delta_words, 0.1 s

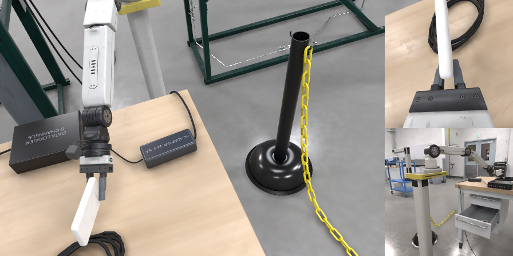R -296 657 377, -2 53 -85, -100 0 2, 16. Camera 1084, -8 75 65, 99 10 0

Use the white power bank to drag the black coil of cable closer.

R up 21 near 16 tipnear 3 close 2
